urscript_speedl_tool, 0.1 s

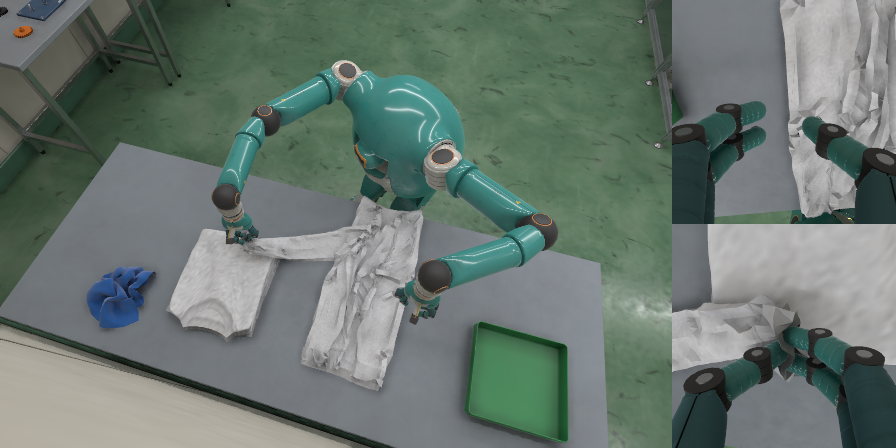R -285 1098 531, 2 100 -5, -100 3 7, 0, tips 0 -5 143, 12 8 145, -12 6 145. L 222 1016 289, 0 100 0, -89 0 45, 28, tips 0 23 146, 12 -22 147, -12 -22 147. Base. Camera 1218, 1 88 47, 100 -1 0

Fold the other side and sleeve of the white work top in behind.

speedl(in_tool([-0.005, -0.048, -0.181, -0.01, 0.25, 0.36]), a=5) # right
rq_move(255) # right
set_thumb([0.000, 0.000, 0.000]) # right
set_index([0.000, 0.000, 0.000]) # right
set_middle([0.000, 0.000, 0.000]) # right
speedl(in_tool([0.000, 0.000, 0.000, 0.00, 0.00, 0.00]), a=5) # left
rq_move(198) # left
set_thumb([0.000, 0.000, 0.000]) # left
set_index([0.000, 0.000, 0.000]) # left
set_middle([0.000, 0.000, 0.000]) # left
set_base([0.000, 0.000, 0.00])
